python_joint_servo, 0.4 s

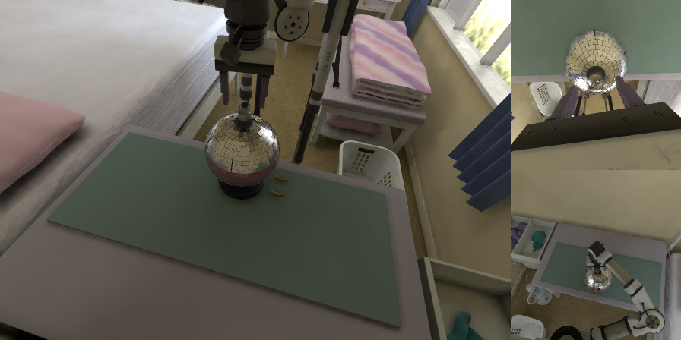R joints 66 104 -71 119 -68 99 45, 631 -24 304, 0 0 -100, 21 -98 0, 69. Torso joints 635. Base. Camera 1069 97 604, -64 -12 -76, -26 96 7
arm.servo_j([1.151, 1.816, -1.232, 2.074, -1.188, 1.735, 0.788])
arm.gripper.move(0.069)
torso.move(0.635)
base.move(0.000, 0.000, 0.000)

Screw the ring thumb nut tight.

arm.servo_j([1.149, 1.887, -1.132, 2.007, -1.086, 1.806, 0.778])
arm.gripper.move(0.093)
